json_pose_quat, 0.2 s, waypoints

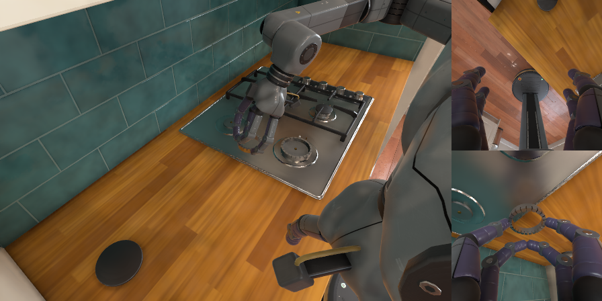R 605 -379 999, 42 3 -91, -4 100 1, 63, tips 22 -39 175, 22 43 176, -22 8 168, -22 -8 168. L 601 72 1141, 0 0 -100, 0 -100 0, 151, tips 22 88 176, 22 -88 176, -22 -88 176, -22 88 176. Camera 735 133 1460, -11 -71 -69, -99 17 -2
{"right": {"position": [0.605, -0.379, 0.999], "rotation": [0.217, -0.018, 0.976, 0.009], "gripper": 0.063, "thumb": [0.022, -0.039, 0.175], "index": [0.022, 0.043, 0.176], "middle": [-0.022, 0.008, 0.168], "ring": [-0.022, -0.008, 0.168]}, "left": {"position": [0.601, 0.072, 1.141], "rotation": [0.000, 1.000, 0.000, 0.000], "gripper": 0.151, "thumb": [0.022, 0.088, 0.176], "index": [0.022, -0.088, 0.176], "middle": [-0.022, -0.088, 0.176], "ring": [-0.022, 0.088, 0.176]}}

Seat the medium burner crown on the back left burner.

{"right": {"position": [0.613, -0.472, 1.000], "rotation": [0.216, -0.016, 0.976, 0.005], "gripper": 0.049, "thumb": [0.022, -0.013, 0.168], "index": [0.022, 0.003, 0.164], "middle": [-0.022, 0.003, 0.166], "ring": [-0.022, -0.003, 0.166]}}
